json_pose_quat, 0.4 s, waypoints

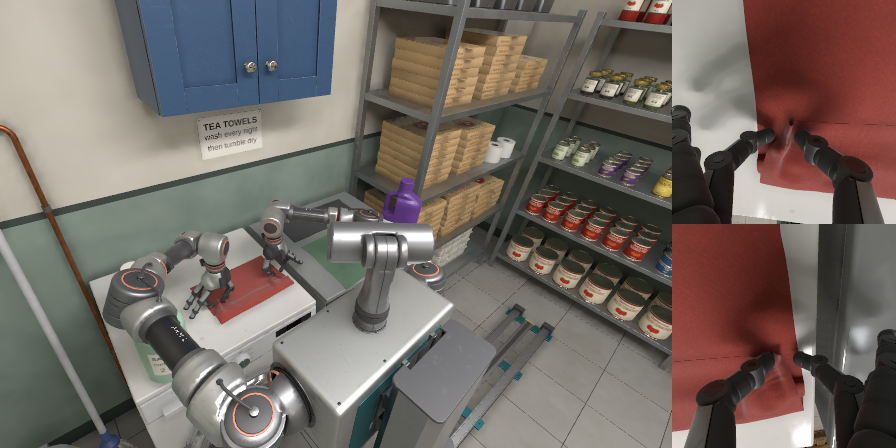R 615 -183 20, 0 -6 -100, -6 -100 6, 19, tips 0 -19 145, 23 95 135, 0 17 146, -23 95 135. L 616 64 21, 1 7 -100, -6 -100 -7, 19, tips 0 20 145, 23 -95 135, 0 -17 146, -23 -94 136. Base. Camera -199 397 932, 56 -61 -56, -69 -71 8
{"right": {"position": [0.615, -0.183, 0.020], "rotation": [0.032, 0.999, -0.031, -0.001], "gripper": 0.019, "thumb": [0.000, -0.019, 0.145], "index": [0.023, 0.095, 0.135], "middle": [0.000, 0.017, 0.146], "ring": [-0.023, 0.095, 0.135]}, "left": {"position": [0.616, 0.064, 0.021], "rotation": [0.035, -0.999, 0.031, -0.005], "gripper": 0.019, "thumb": [0.000, 0.020, 0.145], "index": [0.023, -0.095, 0.135], "middle": [0.000, -0.017, 0.146], "ring": [-0.023, -0.094, 0.136]}, "base": [0.000, 0.000, 0.000]}

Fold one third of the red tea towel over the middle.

{"right": {"position": [0.613, -0.211, 0.021], "rotation": [0.029, 0.999, -0.031, 0.001], "gripper": 0.033, "thumb": [0.000, -0.027, 0.145], "index": [0.023, 0.102, 0.129], "middle": [0.000, 0.025, 0.147], "ring": [-0.023, 0.102, 0.129]}, "left": {"position": [0.617, 0.079, 0.022], "gripper": 0.033, "thumb": [0.000, 0.026, 0.145], "index": [0.023, -0.103, 0.129], "middle": [0.000, -0.024, 0.146], "ring": [-0.023, -0.102, 0.130]}}
